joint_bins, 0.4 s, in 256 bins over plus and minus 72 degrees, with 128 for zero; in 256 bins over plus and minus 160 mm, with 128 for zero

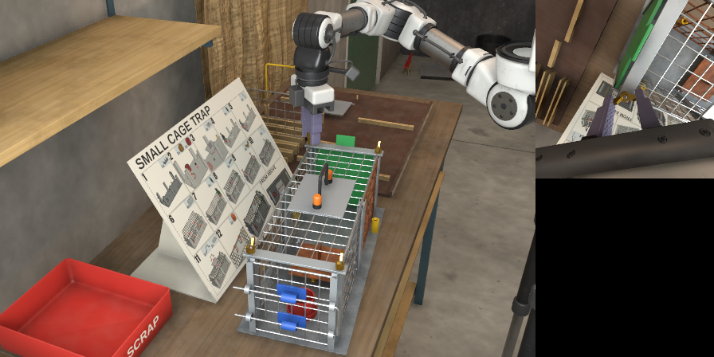R joints 32 105 -76 111 -71 97 36, 634 191 179, 0 0 -100, -72 70 0, 31. Torso joints 583. Base. Camera 258 1240 732, 36 -78 -51, -91 -40 -2

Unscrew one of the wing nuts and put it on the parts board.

127 125 131 128 126 132 50 0 127 128 128 128
